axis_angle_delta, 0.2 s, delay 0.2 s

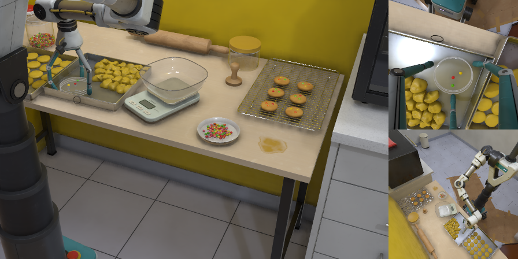R 444 159 764, 0 0 -100, 17 98 0, 116, tips 0 -64 199, 55 32 200, -57 33 199. Base. Camera -647 -821 1608, 73 36 -58, 46 -89 2

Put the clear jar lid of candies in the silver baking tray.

position: 0.0 0.0 0.4; rotation: -0.45 0.89 0.00 0.1; gripper: 11.7; thumb: 0.0 -0.1 0.0; index: 0.1 0.0 0.0; middle: -0.1 0.0 0.0
base: 0.0 0.0 0.0
